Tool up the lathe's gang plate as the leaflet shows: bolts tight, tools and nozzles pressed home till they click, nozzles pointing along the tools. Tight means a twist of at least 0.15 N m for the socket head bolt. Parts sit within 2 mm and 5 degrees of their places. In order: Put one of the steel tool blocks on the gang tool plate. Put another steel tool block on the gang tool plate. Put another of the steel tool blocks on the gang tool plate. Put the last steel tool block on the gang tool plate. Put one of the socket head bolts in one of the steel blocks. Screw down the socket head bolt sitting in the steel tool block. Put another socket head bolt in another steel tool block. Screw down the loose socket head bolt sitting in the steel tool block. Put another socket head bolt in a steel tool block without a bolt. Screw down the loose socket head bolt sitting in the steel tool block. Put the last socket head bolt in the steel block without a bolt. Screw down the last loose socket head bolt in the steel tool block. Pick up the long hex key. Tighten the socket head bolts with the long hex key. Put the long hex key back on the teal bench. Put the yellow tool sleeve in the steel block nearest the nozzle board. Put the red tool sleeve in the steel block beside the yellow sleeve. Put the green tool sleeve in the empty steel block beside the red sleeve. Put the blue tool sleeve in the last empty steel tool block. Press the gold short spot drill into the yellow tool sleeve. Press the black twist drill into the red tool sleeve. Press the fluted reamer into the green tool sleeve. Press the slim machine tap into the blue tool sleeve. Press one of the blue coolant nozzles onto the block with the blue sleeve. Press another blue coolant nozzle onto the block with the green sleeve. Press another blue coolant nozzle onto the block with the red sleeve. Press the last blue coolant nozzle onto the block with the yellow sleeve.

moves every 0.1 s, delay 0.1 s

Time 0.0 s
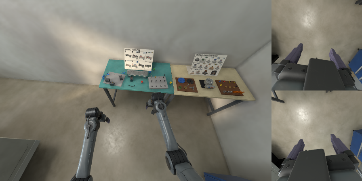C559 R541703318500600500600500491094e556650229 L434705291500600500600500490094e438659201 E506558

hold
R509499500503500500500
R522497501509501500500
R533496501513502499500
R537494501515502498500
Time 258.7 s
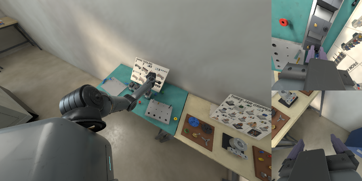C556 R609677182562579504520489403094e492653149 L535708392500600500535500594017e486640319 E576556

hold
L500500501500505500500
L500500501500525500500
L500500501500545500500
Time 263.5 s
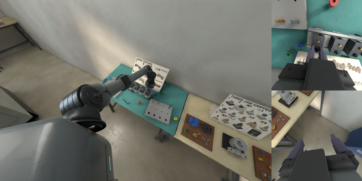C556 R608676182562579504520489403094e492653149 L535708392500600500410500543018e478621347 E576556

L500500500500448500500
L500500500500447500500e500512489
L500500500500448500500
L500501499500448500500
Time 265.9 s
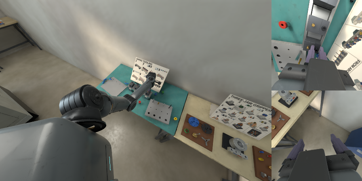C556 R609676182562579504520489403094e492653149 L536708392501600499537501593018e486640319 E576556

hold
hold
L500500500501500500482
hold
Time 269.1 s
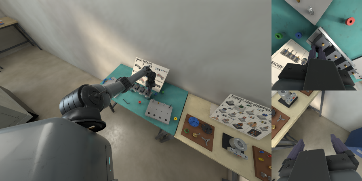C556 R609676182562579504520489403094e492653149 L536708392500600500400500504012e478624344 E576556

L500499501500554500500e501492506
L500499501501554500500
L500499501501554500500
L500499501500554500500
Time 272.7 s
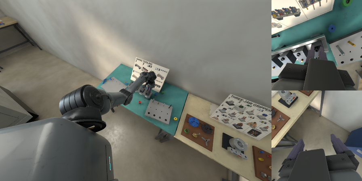C556 R609676182562579504520489403094e492653149 L536708392500600499558499419018e479637329 E576556

L500500500501448500500
L500500500500449500500
L500500500500449500500
L501500500501448500500
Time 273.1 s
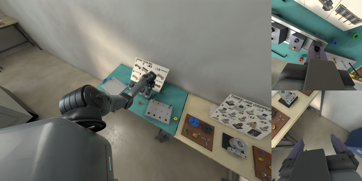C556 R609676182562579504520489403094e492653149 L535708392500600499599500485018e480641323 E576556

L500500500500448501500
L500500500500448500500
L501499501501448500500
L500500500500448501500
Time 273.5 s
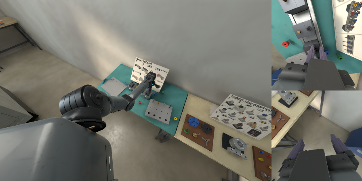C556 R609676182562579504520489403094e492653148 L535708392501600500579500562018e483642319 E576556

L500500500500454500500
L500500500501473500500
hold
hold
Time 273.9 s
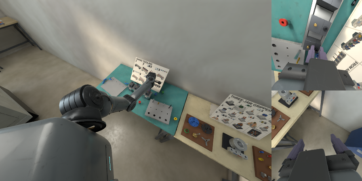C556 R609676182562579504520489403094e492653149 L536708392500600500535500594018e486641319 E576556

L500500501500500500500
L500500501500500500482
hold
hold
hold
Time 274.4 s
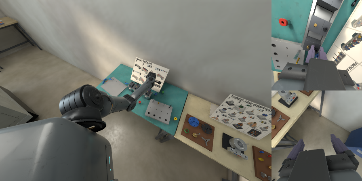C556 R609676182562579504520489403094e492653149 L536708392500600500535500594018e486641319 E576556

hold
hold
hold
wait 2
L500500501500500500500
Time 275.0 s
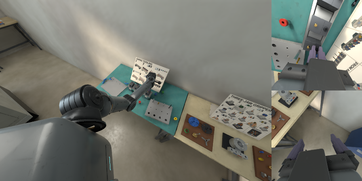C556 R609676182562579504520489403094e492653149 L535708392500600500535500594011e486641319 E576556

L501500501500505500500
L501500501500525500500
L501500501500545500500
L500500501500553500500
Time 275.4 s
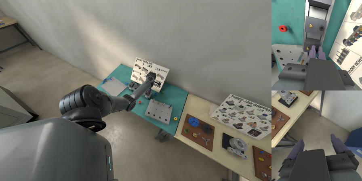C556 R608676182562579504520489403094e492653149 L536708392500600500558500581011e485641319 E576556

L500499501500554500500
L500499501500554500500
L500499501500554500500
L500499501500554500500
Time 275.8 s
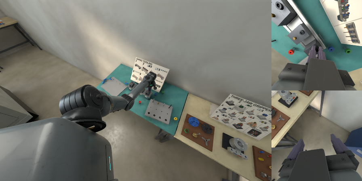C556 R608676182562579504520489403094e492653149 L536708392500600499599500513011e482641320 E576556

L500499501500554500500
L500499501500554500500
L500499501500554500500e496493514
L500499501501554500500
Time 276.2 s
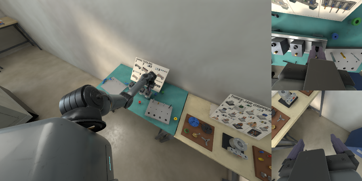C556 R609676182562579504520489403094e492653149 L536708392500600499577500436011e480640324 E576556

L500499501501555500500
L500499501500555500500
L500499501500554500500
L500499501500554500500
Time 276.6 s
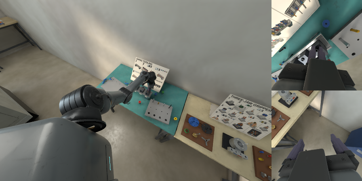C556 R609676182562579504520489403094e492653149 L536708392500600500504500400011e479636331 E576556

L500499501501554500500
L500499501501554500500
L500499501500554500500
L500499501500554500500
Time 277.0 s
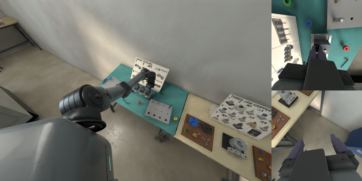C556 R609676182562579504520489403094e492653149 L536708392500600500430500429011e478630339 E576556

L500499501501554500500
L500499501501554500500
L500499501500555500500
L500499501500555500500
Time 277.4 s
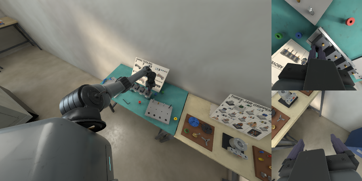C556 R609676182562579504520489403094e492653149 L536708392500600500400500504011e478624345 E576556

L500499501501554500500
L500499501501554500500e500494505
L501499501500554500500
L501499501500553500500
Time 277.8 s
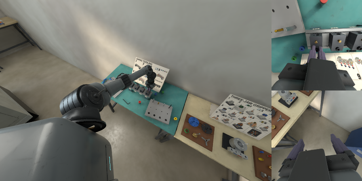C556 R608676182562579504520489403094e492653149 L535708392500600500436500577011e478620348 E576556

L501499501500553500500
L501499501500554500500
L501499501500548500515
L501499501500528500506
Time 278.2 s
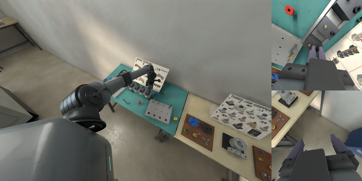C556 R608676182562579504520489403094e492653149 L535708392500600500512500599011e479616350 E576556

L501499501500509500500
hold
L500500499500498500500
L500500499500492500500
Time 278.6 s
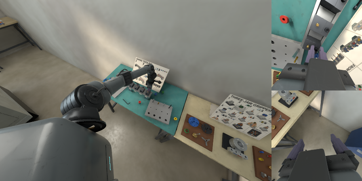C556 R609676182562579504520489403094e492653149 L536708392500600500527500596017e480615351 E576556

L500500500500482500500
L500501500500466500500e496508495
L500501500500454500500
L499501500500449500500
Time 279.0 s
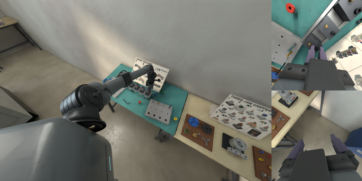C556 R609676182562579504520489403094e492653149 L536708392500600500488500599017e479616350 E576556

L500500500501448500500
L500500500501447500500
L500500500500447500500
L500500500500448500500e499510492
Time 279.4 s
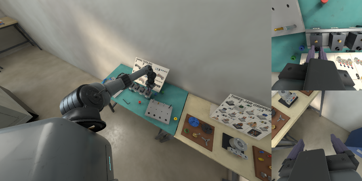C556 R609676182562579504520489403094e492653149 L536708392500600500420500560017e478620348 E576556

L500500500500448500500
L500501499500448500500
L500500500500448500500
L500500500500448500500e499513489
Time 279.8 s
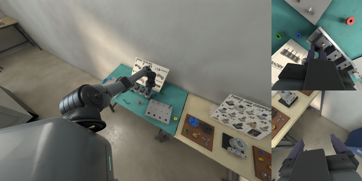C556 R609676182562579504520489403094e492653149 L536708392500600500401500484017e478624345 E576556

L500500500500448500500
L500500500500448500500
L501500501501447500500
L500501500500447500500
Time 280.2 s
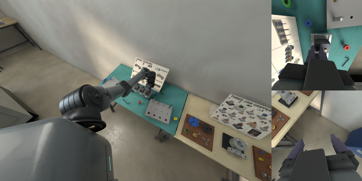C556 R609676182562579504520489403094e492653149 L536708392500600500443500418017e478629340 E576556

L499501499500448500500
L500500500500448500500
L500500500500448500500
L500500500500448501500
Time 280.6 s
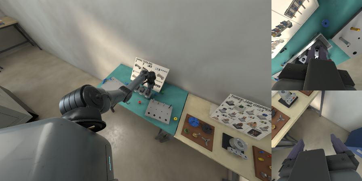C556 R609676182562579504520489403094e492653149 L535708392500600500521500402017e478635333 E576556

L500500500500448501500
L501499500501448500500
L500500500501449500500
L500501500500449500500
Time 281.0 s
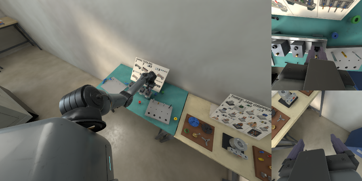C556 R609676182562579504520489403094e492653149 L536708392500600500585500448017e480639326 E576556

L500500500500448500500
L501499500501448500500
L500500500501448500500
L500500500500448500500
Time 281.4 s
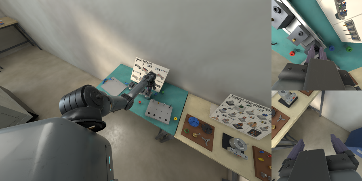C556 R609676182562579504520489403094e492653149 L536708392500600500597500526017e481641321 E576556

L500500500500448500500
L500500500500448501500
L500500500500454501500
L501500500500473500500
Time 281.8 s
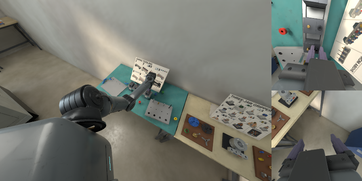C556 R609676182562579504520489403094e492653149 L535708392500600499549500587017e484641319 E576556

hold
hold
hold
L500499501501500500483
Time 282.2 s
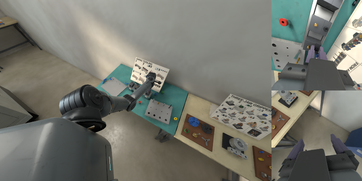C556 R609676182562579504520489403094e492653149 L536708392500600499535500594017e486641319 E576556

hold
hold
hold
L500500501500500500500
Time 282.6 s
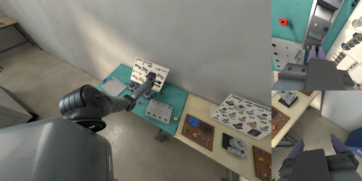C556 R609676182562579504520489403094e492653149 L536708392500600500535500594012e485641319 E576556

hold
L500500501500505500500
L500500501500525500500
L500500501500545500500
L500500501500553500500
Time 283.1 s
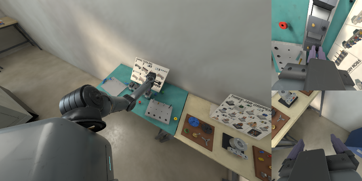C556 R609676182562579504520489403094e492653149 L536708392500600500550500586011e485641319 E576556

L500500501500554500500
L500500501501554500500
L500500501501554500500
L500500501500555500500
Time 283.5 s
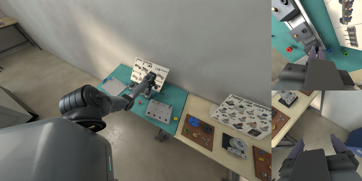C556 R609676182562579504520489403094e492653149 L536708392500600500597500523011e482642320 E576556

L500500501500555500500
L500500501500554500500
L500500501501554500500e496492516
L500500501501554500500
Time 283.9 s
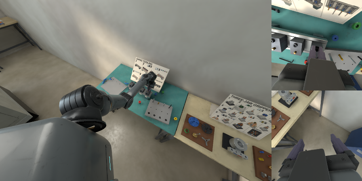C556 R609676182562579504520489403094e492653149 L536708392500600499583500444011e480640324 E576556

L500500501500555500500
L500500501500555500500
L500500501501554500500
L500500501501554500500
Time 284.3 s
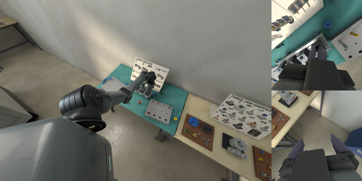C556 R609676182562579504520489403094e492653149 L536708392500600500515500401011e479635332 E576556

L500500501500554500500
L500500501500554500500
L500500501501555500500
L500500501501555500500
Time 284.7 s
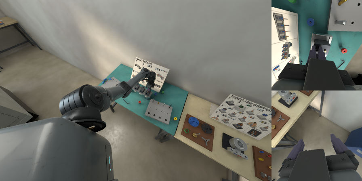C556 R609676182562579504520489403094e492653149 L535708392500600500438500422011e478629340 E576556

L500500501500554500500
L500500501500554500500
L500500501501554500500e500492507
L500500501501554500500
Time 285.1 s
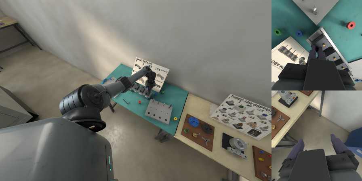C556 R609676182562579504520489403094e492653149 L536708392500600500400500493011e478623345 E576556

L500500501500555500500
L500500501500554500500
L500500501501554500500
L500499501501554500500
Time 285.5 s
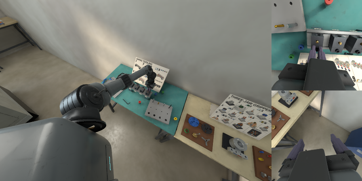C556 R609676182562579504520489403094e492653149 L536708392500600500428500569011e479619348 E576556

L500499501500554500500e501495503
L500499501500554500500
L500499501500548500500
L500499501500528500500
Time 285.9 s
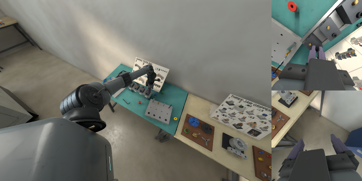C556 R608676182562579504520489403094e492653149 L536708392500600500503500600011e479617350 E576556

L500499501500509500500
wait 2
L500499501500500500514
L500499501500500500509
hold
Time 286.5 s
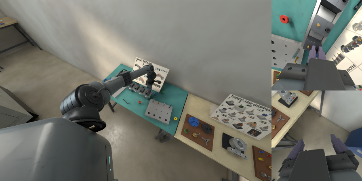C556 R609676182562579504520489403094e492653149 L536708392500600500528500596011e479615351 E576556

hold
L501497499
L502487498500499500500
L505478498501497499500
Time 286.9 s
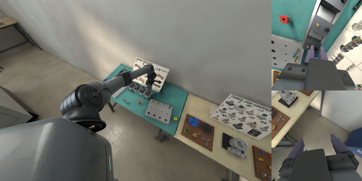C556 R609676182562579504520489403094e492653149 L536707392500600500528500596020e479615351 E576556

L517481494503492496500
L528490489505486494500
L532495486505484493500
L533496487505484493500
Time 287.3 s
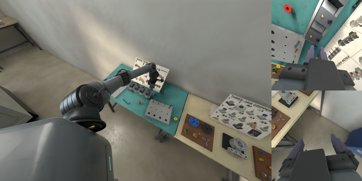C556 R609677182562579504520489403094e492653149 L543700389505600505515495599020e476616351 E576556

L531495487504484493500
L530494486503484492500
L528494486503484491500e500514489
L525493486502485492500
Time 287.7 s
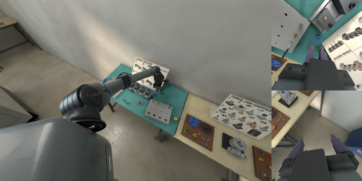C556 R609676182562579504520489403094e492653149 L557698383514598513489488599020e478620348 E576556

L521493487501486493500
L520492488501487492500
L519491487501486492500
L520491485500485491500
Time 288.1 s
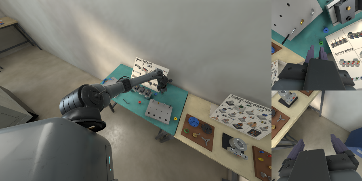C556 R609676182562579504520489403094e492653149 L567694378522595520466489593020e478625343 E576556

L520490485499485491500
L518489485499485491500
L516489485498485491500
L515490485497485491500
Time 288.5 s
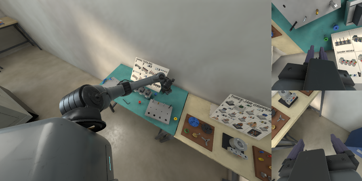C556 R609676182562579504520489403094e492653149 L575690371530592525444496583020e478629339 E576556

L514490487497486491500e500511487
L513490487497486492500
L511489486497486492500
L511487487497485491500
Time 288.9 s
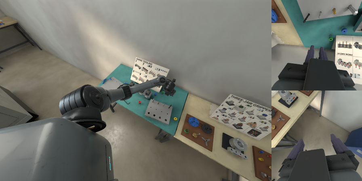C556 R608676182562579504520489403094e492653149 L582685365536589528427508568020e479634334 E576556

L510488487496485491500
L509488486495485491500
L508488487494485491500
L506488488495486492500
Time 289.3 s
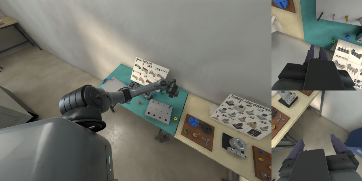C556 R609676182562579504520489403094e492653149 L586680359541586531415522548020e478637329 E576556

L505488488495487492500
L504488488494487492500
L504488488494486492500
L504487489494486492500
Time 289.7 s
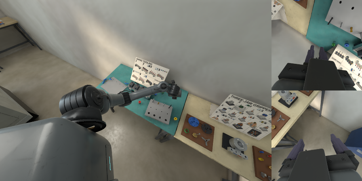C556 R608676182562579504520489403094e492653149 L588674353545583533411537527020e478640325 E576556

L503487489493486491500
L502487489492485492500
L501488489492486492500
L500487489493486492500
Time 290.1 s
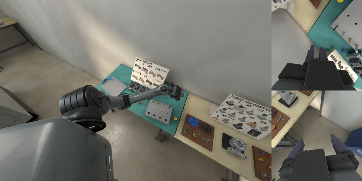C556 R608677182562579504520489403094e492653149 L590668348547581534413550502020e478643320 E576556

L499488491493487493500
L499489491493488493500
L498489491492487493500
L497489491491486493500
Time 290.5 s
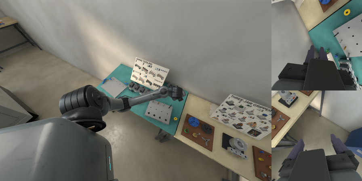C556 R609676182562579504520489403094e492653149 L590663344550579535422559479020e477645317 E576556

L497489491491486492500
L497489491491486493500
L496490491491486493500
L496490491491487493500
